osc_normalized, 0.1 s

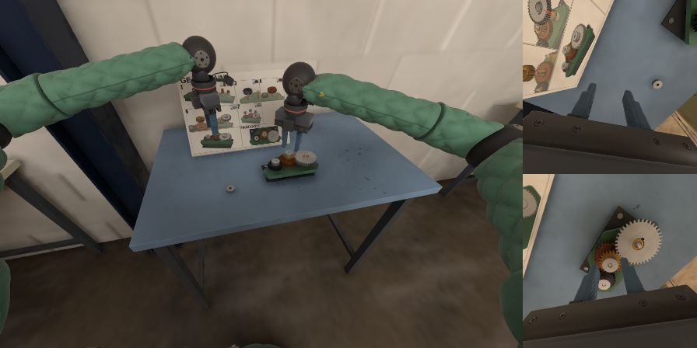R 698 -74 108, 0 0 -100, -47 -88 0, 35. L 721 192 159, 0 0 -100, -86 -51 0, 44. Camera 147 4 482, 73 3 -68, 4 -100 0

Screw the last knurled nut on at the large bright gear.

[0.101, -0.053, 0.039, 0.000, 0.000, 0.000, 0.36, -0.096, -0.041, -0.069, 0.000, 0.006, 0.171, 0.19]
